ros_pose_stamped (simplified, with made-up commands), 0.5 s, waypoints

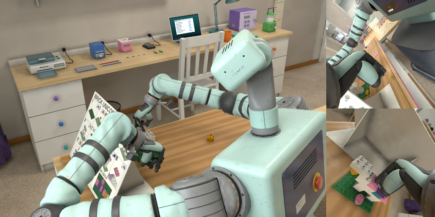R 644 -131 129, 0 0 -100, 34 94 0, 0, tips 18 36 68, 15 36 103, 5 37 63. L 347 100 212, -1 -3 -100, 26 97 -3, 0, tips 18 -37 67, 15 -40 105, 5 -37 63. Base. Camera -204 643 797, 61 -65 -45, -74 -67 -4
right_pose: {position: {x: 0.6436, y: -0.1311, z: 0.1286}, orientation: {x: 0.173, y: 0.985, z: 0.002, w: 0.002}}
right_gripper: {position: 0.0000}
right_thumb: {thumb_x: 0.0179, thumb_y: 0.0364, thumb_z: 0.0676}
right_index: {index_x: 0.0152, index_y: 0.0358, index_z: 0.1030}
right_middle: {middle_x: 0.0053, middle_y: 0.0370, middle_z: 0.0630}
left_pose: {position: {x: 0.3473, y: 0.1004, z: 0.2119}, orientation: {x: -0.131, y: -0.991, z: 0.014, w: 0.004}}
left_gripper: {position: 0.0000}
left_thumb: {thumb_x: 0.0176, thumb_y: -0.0373, thumb_z: 0.0673}
left_index: {index_x: 0.0147, index_y: -0.0402, index_z: 0.1045}
left_middle: {middle_x: 0.0050, middle_y: -0.0366, middle_z: 0.0627}
base: {forward: 0.0000, left: 0.0000, turn_left: 0.000}

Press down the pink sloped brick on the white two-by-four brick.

right_pose: {position: {x: 0.6450, y: -0.1339, z: 0.1432}, orientation: {x: 0.173, y: 0.985, z: 0.004, w: -0.001}}
right_thumb: {thumb_x: 0.0180, thumb_y: 0.0368, thumb_z: 0.0678}
right_index: {index_x: 0.0139, index_y: 0.0424, index_z: 0.1057}
right_middle: {middle_x: 0.0052, middle_y: 0.0370, middle_z: 0.0629}
left_pose: {position: {x: 0.3493, y: 0.0997, z: 0.2113}, orientation: {x: -0.127, y: -0.992, z: 0.011, w: 0.004}}
left_thumb: {thumb_x: 0.0187, thumb_y: -0.0386, thumb_z: 0.0674}
left_index: {index_x: 0.0146, index_y: -0.0401, index_z: 0.1052}
left_middle: {middle_x: 0.0050, middle_y: -0.0366, middle_z: 0.0626}
base: {forward: 0.0000, left: -0.0005, turn_left: 0.000}
